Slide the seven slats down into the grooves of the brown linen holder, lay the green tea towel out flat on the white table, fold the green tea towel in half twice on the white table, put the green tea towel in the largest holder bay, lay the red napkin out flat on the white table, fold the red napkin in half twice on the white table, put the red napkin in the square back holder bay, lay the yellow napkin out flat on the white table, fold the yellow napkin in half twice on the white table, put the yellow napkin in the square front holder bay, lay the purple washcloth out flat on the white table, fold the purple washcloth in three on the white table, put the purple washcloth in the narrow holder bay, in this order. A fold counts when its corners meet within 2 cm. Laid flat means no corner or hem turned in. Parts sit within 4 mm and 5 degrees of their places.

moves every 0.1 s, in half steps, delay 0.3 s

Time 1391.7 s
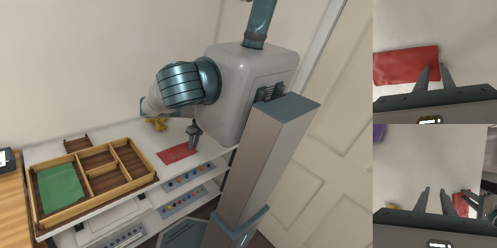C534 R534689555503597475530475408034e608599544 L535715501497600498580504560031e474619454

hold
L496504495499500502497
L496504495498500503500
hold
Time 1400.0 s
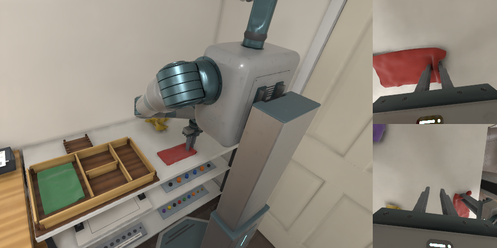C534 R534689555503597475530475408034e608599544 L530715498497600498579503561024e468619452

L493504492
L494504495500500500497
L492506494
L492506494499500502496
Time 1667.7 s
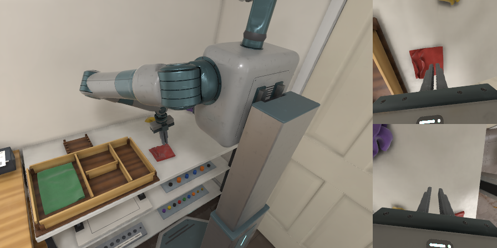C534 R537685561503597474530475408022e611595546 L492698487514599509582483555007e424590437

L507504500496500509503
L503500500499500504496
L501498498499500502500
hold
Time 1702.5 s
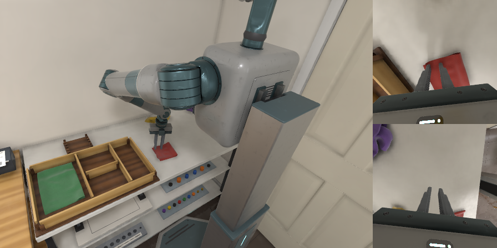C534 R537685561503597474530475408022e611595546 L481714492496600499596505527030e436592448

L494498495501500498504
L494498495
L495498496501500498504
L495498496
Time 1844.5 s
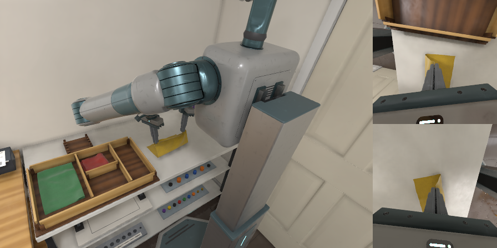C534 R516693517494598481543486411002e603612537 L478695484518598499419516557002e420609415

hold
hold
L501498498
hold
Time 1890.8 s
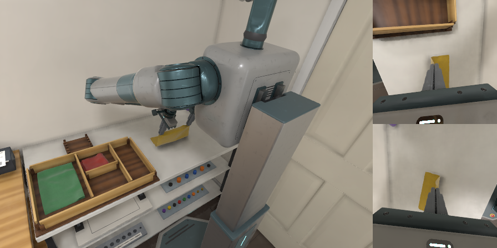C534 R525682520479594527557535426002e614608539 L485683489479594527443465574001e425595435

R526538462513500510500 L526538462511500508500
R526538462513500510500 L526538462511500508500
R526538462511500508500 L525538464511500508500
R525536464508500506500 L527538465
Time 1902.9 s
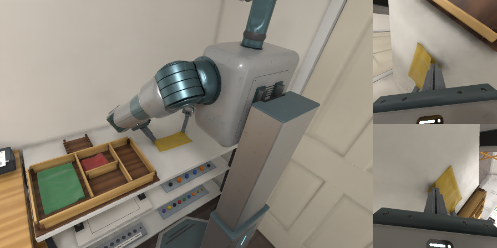C534 R519712538480579442488439422002e590608540 L474712508561579496422561517001e446624432

L498496496
hold
hold
hold
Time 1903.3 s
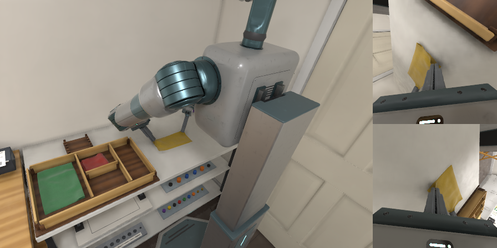C534 R518712538480579442488439422002e590608540 L473712508561579496423561517001e447623434

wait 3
R501496496502500501514 L502496497503500500514
R500494493502500501507 L505494496503500500508
R499494492502500501503 L506494495
R500492490 L508494493500500500504
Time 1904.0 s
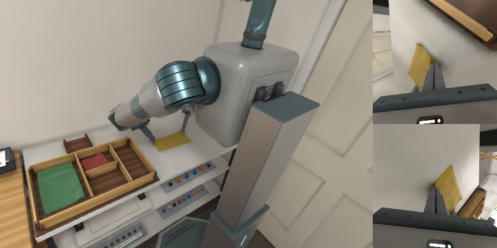C534 R518712538480579442488439422002e590608540 L473712508561579496423561517006e447623434

R500492490500500500505 L509494494500500500512
L506492495
R501492496
R503492502 L497490498
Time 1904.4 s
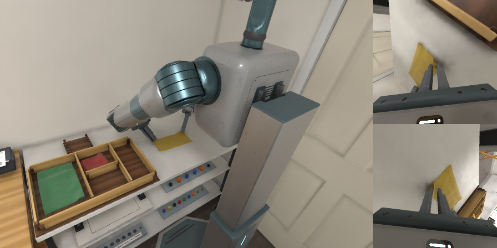C534 R518711537480579442489440421021e591608540 L474711508561579496423561517021e446624433

R503490510 L490490500
R503490515 L482490501
R505490519500500500505 L479490501500500500504
R504490521 L476490502
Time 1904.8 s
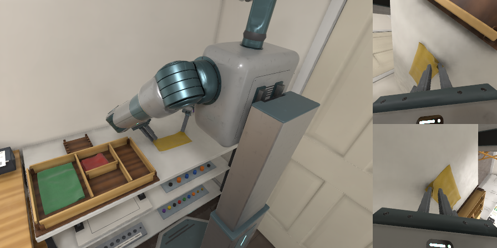C534 R518710537480579442489439421020e592607540 L474710508561579496423561517021e446624432

R506490522500500500496e480494503 L476488502
R506486522 L474486501502500501497
R507482520 L476482499
R507474520503498500500 L477474497500500503500
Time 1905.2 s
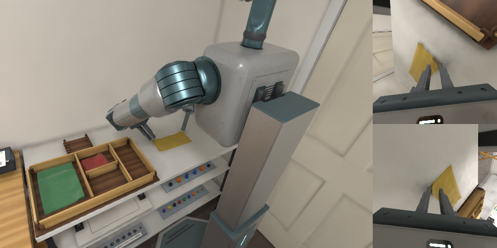C534 R519709541480579442489439421025e591607541 L470709508561579496423561517025e445622433

R507468518 L481466498499500504500
R509462517508494499500 L488460496500498510500e470482487
R513462520514492495500 L494458495499498517500e461484475
R514462521522486494500 L502458491501496526500e457486467
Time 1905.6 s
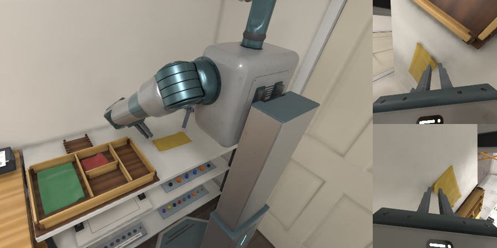C534 R520706545480579442489440421022e591605542 L466706509561579496422560517022e444621434

R515466524526484492500 L507458488500496533500
R512468524529482492500 L508460486500494536500
R513470523529482492500 L510462487500494536500
R511476518523484493500 L508470489501496528500
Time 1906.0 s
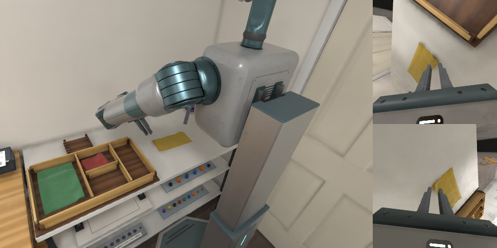C534 R522701548484583447491445417022e594599545 L465700509554584497417553516022e437619429

R509482512516488495500 L506478492500498520500
R504488508 L504486495
L501492496499500504500
hold
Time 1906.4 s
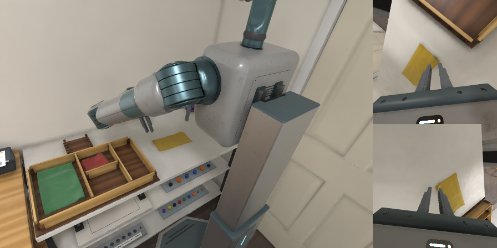C534 R524696553493592461499461408022e596591548 L466694507534594499407534513022e431616424

hold
hold
hold
hold
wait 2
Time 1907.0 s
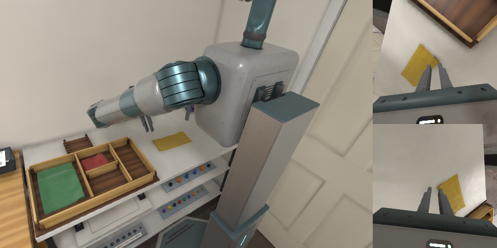C534 R524695554494593463500463407022e596589549 L467693507531595498406531513022e431615424

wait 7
R499500492503502500500 L504502498500500503503
R497504485507502498496 L507506498501500506496
R492510474512506497500 L514514498503502510500
R490516467518508496494 L520520497502502514497
R488520460519510495500 L524524498502502517500
R486524456521510496497e482494501 L527528498501502518497
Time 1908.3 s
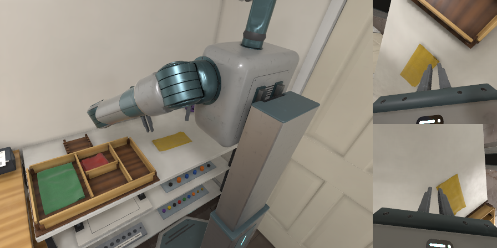C534 R524696553495594465499465406017e596589549 L467694507529596498405529513018e431615424

R482524454521510496500e476496502 L527528498501502518500
R484522452522510494500 L527528498503504520500
R484522452522510494500 L527528498503504520500
R484522452524510495496 L526528499503504520496
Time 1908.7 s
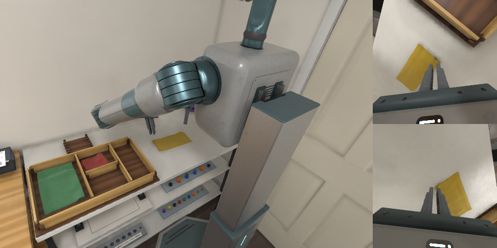C534 R522700547495597476493476403011e596588549 L471698507520598499403520514011e434617426

R487524455522510494500 L526526499501502518500
R487524455521510496500 L528526499502502517500
R488522463518508496500 L522524497502502514500
R492520471515506497500 L518524496502502511500
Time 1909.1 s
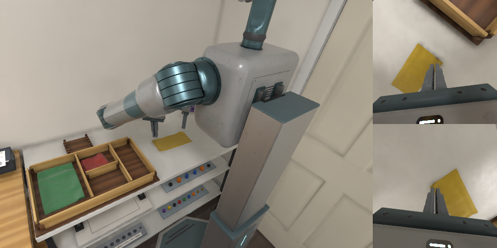C534 R519703540497599488488488402005e591588549 L475703507510600499402510516005e438619429

R495516481 L510520497501500508500
R500516490 L504518498
R501516496503502500500 L501516498
R501516498 L500516497502500501500
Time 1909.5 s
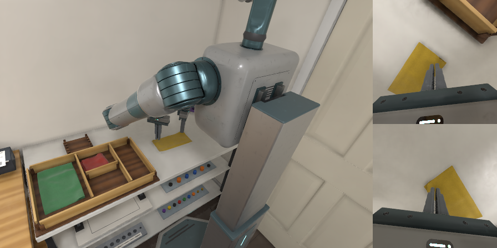C534 R517708533499600500482500402005e586591548 L479708507500600500402500518005e442622431

R500514497 L500514497
R500512497 L500514497500500503500
R500512497503500500500 L500514497
R501514498503500500504 L501514498500500503503
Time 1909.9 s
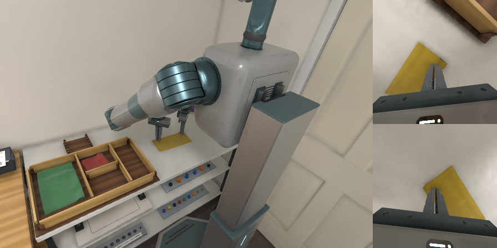C534 R517711533500600501481501402005e585593546 L480710507499600500402499517005e444623432

R503512500 L498512499
R502510501503500500505 L498508499500500503506e505496506
R500504503504500498500 L494504498502500504500
R500502503506500499506 L493502500502500504506
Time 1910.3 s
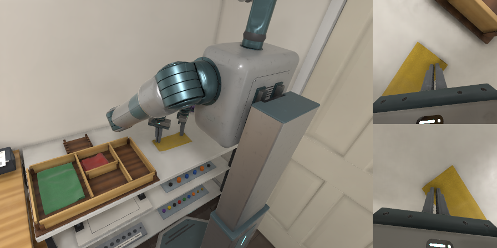C534 R517713533500600502481502402007e584595546 L480713507497600500402497517006e445624432

R501500506 L491500498502500504500
R504500505503500500506 L490498500500500503506
R504500508 L490498500
R502500507500500500506 L490498500500500500506
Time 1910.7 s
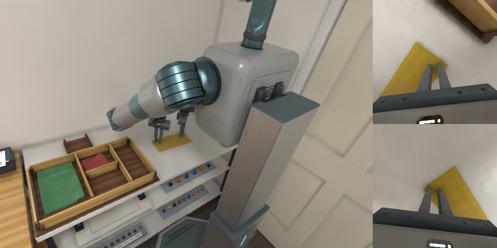C534 R517714534501600504481504402018e583596545 L479715507495600501402495518018e446624433

R503500510 L492498501500500497500
R502500507497500500505 L490498500500500497506
R503500510 L490498500
R502500507498500499506 L491500498501500498506
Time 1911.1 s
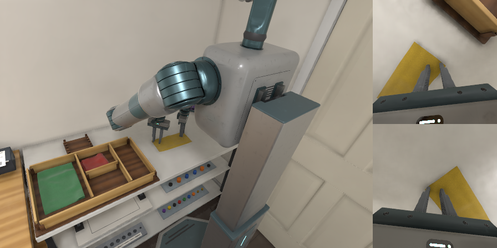C534 R518714535500600505481505402031e583596545 L477715507495600501402495518030e445623433

R503500510500500500500 L493500500
R502500507500500500506 L493498500500500497506
R504500508 L491498498
R502500507500500500504 L490498500500500500504
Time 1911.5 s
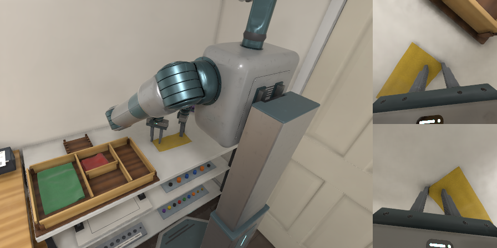C534 R518714537501600503481503402042e584595546 L476715508496600501402496518042e445623432

R502496507 L493496500500500500500
R504494505500500500500e496492502 L494492501
R502488504 L496486499500500497500
R502482501499500502500 L497482498
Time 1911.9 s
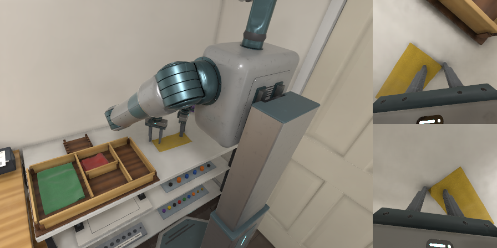C534 R518714538500600502482502402052e585595546 L474715508497600500402497518052e444623432

R501478498497500500500 L500480497
R501476498 L501478498
R503474502494498501500 L506474499500498497500
R506470509492494501500 L508472499500494497500
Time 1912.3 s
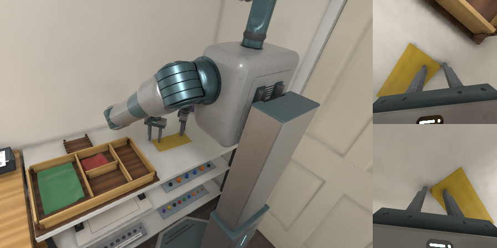C534 R519713539500600502481502402052e585593546 L473713508498600500402498518052e443622432

R513464520488492503500 L514468498500488497500
R517458528482488504500 L521464499500484500500
R522452534478486506500 L524462498500482500500
R522450537475484506500 L527460501500480500500
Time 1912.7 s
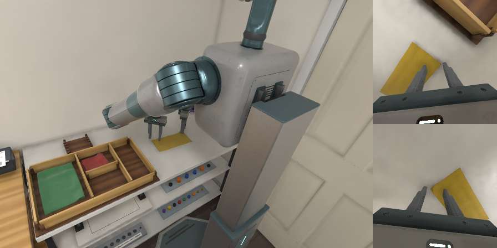C534 R519709540500600498483498401052e587591547 L474709508499600500401499516052e442621432

R522450537477484507500 L527460501500480500500
R520454536478484506500 L524462501500480500500
R517462528482488504500 L520470500500484500500
R513472520488492503500 L514478498500488500500
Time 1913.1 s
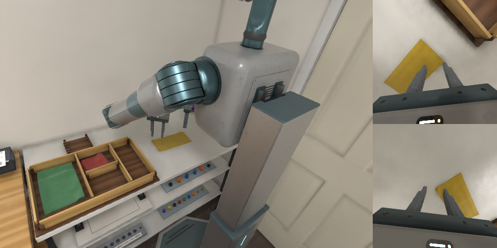C534 R523701546497599486492485401052e593587549 L478703509499600500400499505052e442620432

R507484508 L508486499
R503490502497498500500
hold
hold
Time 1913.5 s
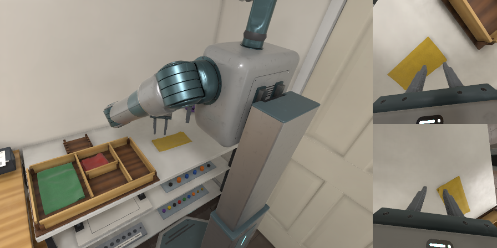C534 R525696551496597476499475403052e598585550 L482698509499600500400499496052e443620433

hold
R499502494506500499500
R497506490511502498503e486494502
R492514481520504497500
R487518475526508495493
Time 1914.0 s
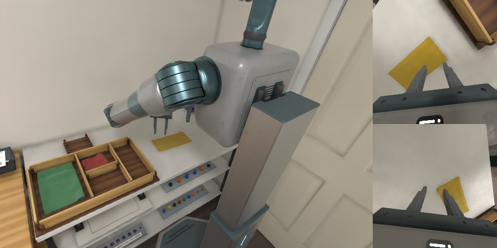C534 R525695551496597475499475403052e598584550 L482697509499600500400499495052e443620434

R484524468533510493500
R483524467538510494500
R483524467539510495500
R481524468539510495497
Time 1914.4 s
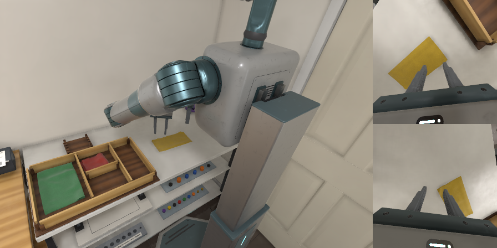C534 R525697550497599484497484401047e597583551 L482697509499600500400499495052e443620434

R483524467538510494500
R483522467538510494500
R483522467538510494500
R483520469536510495497e431538475
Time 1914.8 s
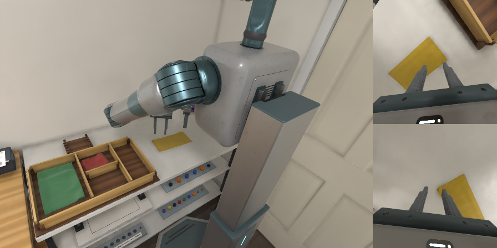C534 R522702544501600506491506401045e590584550 L482697509499600500400499495052e443620434

R485518476530508497500
R491516483521506499500
R496516489
R499516494
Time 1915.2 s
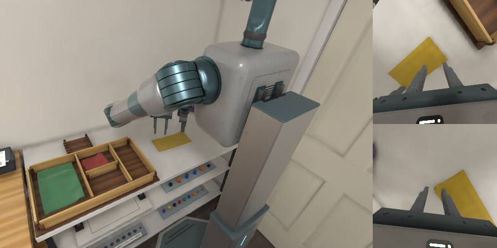C534 R519706539505596527486527405042e579591546 L482697509499600500400499495052e443620434

R502514497
R502514497
R500514497
R500514497500500500497
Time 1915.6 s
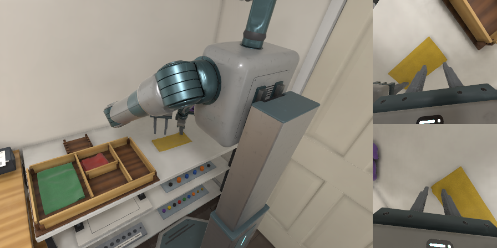C534 R518709537506593535483536408042e574595544 L482697509499600500400499495052e443620434

R500510497497500500507
R499508494494500501495
R500508493490500503500
R500508493488500503496
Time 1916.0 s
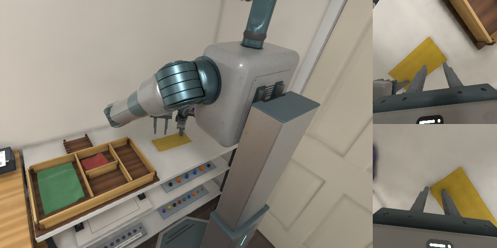C534 R518712537507593535483536408038e574597543 L482697509499600500400499495052e443620434

R500508493486500502500
R500508493486500502497 L500498497
R500508490486500502500
R500506490488500503500
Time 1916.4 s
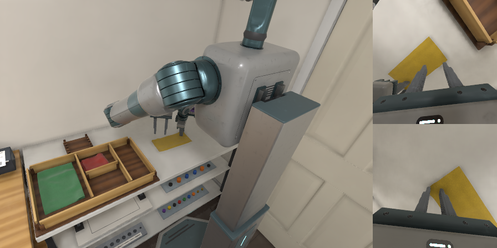C534 R518712537506595532483532407029e575597543 L482697509499600500400499495052e443620434

R500508490485500503500
R502508491483500502496
R503508492480500503500
R502508494480500503497e511494506
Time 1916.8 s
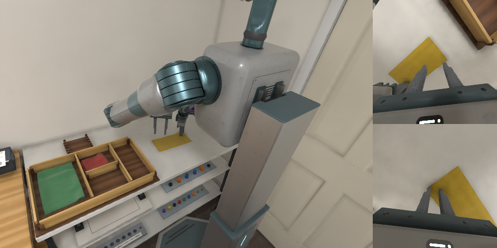C534 R518713536504597523483524404025e577596544 L482697509499600500400499495052e443620434

R502508494479500504500
R501506496482500504500
R501504496485500503500
R502504494488500503500
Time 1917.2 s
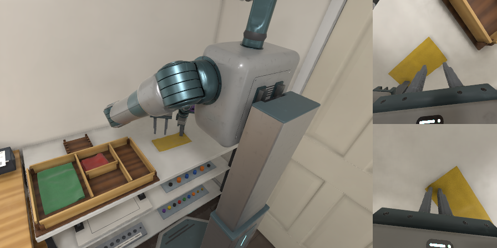C534 R517714535503599513482513403017e580595545 L482697509499600500400499495052e443620434

hold
R501502496497500500504
hold
R501502496500500500497
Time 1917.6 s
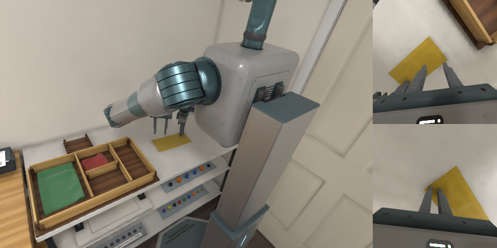C534 R517714535501600505482505402017e582594546 L482697509499600500400499495052e443620434

hold
hold
hold
hold
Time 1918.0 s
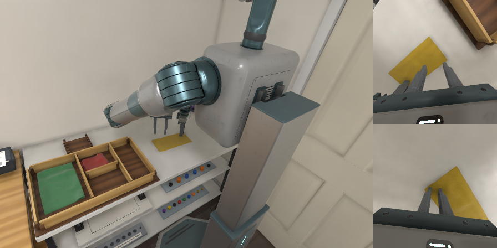C534 R517715535500600502482502402020e583594546 L482697509499600500400499495052e443620434

R501502498501500498503
R503502500501500498508
R502502501
R503502502503500500506
R502502504
